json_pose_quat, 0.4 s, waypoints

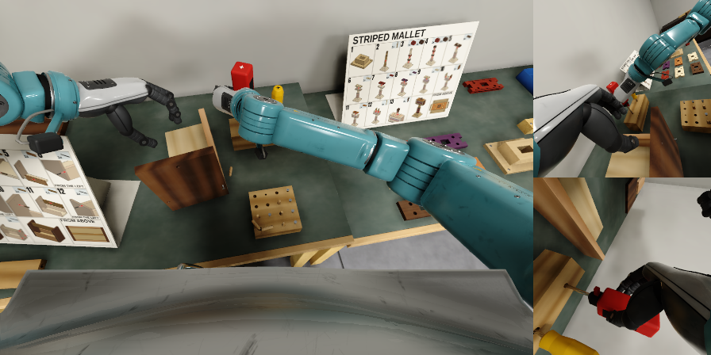R 565 63 991, 80 -25 -54, 31 95 1, 36, tips 15 20 124, 22 70 125, 5 71 125. L 400 197 1065, 3 -28 -96, -76 61 -21, 47, tips 15 -16 124, 21 -78 126, 4 -78 125. Base. Head 0 62. Camera 112 0 1409, 47 0 -88, 0 -100 0
{"right": {"position": [0.565, 0.063, 0.991], "rotation": [0.474, 0.139, 0.867, -0.071], "gripper": 0.036, "thumb": [0.015, 0.020, 0.124], "index": [0.022, 0.070, 0.125], "middle": [0.005, 0.071, 0.125]}, "left": {"position": [0.400, 0.197, 1.065], "rotation": [0.047, 0.420, -0.896, 0.137], "gripper": 0.047, "thumb": [0.015, -0.016, 0.124], "index": [0.021, -0.078, 0.126], "middle": [0.004, -0.078, 0.125]}, "base": [0.000, 0.000, 0.000], "head": [-0.001, 1.081]}

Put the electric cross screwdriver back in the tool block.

{"right": {"position": [0.564, 0.063, 0.967], "rotation": [0.474, 0.136, 0.867, -0.074], "gripper": 0.021, "thumb": [0.019, 0.054, 0.113], "index": [0.020, 0.047, 0.118], "middle": [0.004, 0.059, 0.121]}}
